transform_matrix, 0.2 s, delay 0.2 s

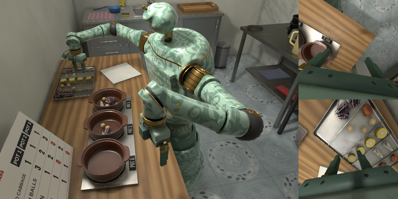R 481 -487 123, 0 1 -100, 66 -75 0, 52. L 400 421 253, 0 0 -100, 0 100 0, 110. Base. Camera 613 823 794, -35 -72 -60, -89 45 -1
right matrix: 0.753 0.659 0.000 0.481 0.658 -0.753 0.007 -0.487 0.004 -0.005 -1.000 0.123; gripper: 0.052
left matrix: -1.000 -0.001 0.000 0.400 -0.001 1.000 -0.001 0.421 0.000 -0.001 -1.000 0.253; gripper: 0.110
base: 0.000 0.000 0.000

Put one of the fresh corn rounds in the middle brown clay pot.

right matrix: 0.820 0.572 -0.003 0.483 0.572 -0.820 0.000 -0.548 -0.002 -0.002 -1.000 0.079
left matrix: -1.000 -0.001 0.000 0.400 -0.001 1.000 0.000 0.421 0.000 0.000 -1.000 0.253
